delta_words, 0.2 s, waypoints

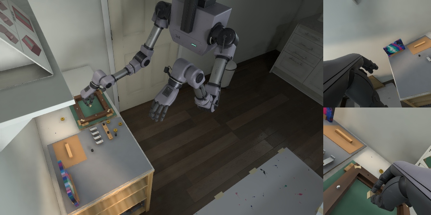R -425 1052 966, -5 100 -4, -84 -6 -55, 0, tips 14 37 124, 21 53 126, 5 44 63, -12 43 56, -28 39 51. L 51 706 639, 0 100 0, 68 0 73, 96, tips 15 12 123, 26 -105 124, 5 -106 125, -16 -106 122, -40 -102 103. Base. Camera 1142, 6 73 68, 100 -8 0

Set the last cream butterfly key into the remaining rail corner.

R near 2t503511496i499489495m500500500r500500500l500500500 L right 1 up 1 near 1 tipaway 0 B472495461
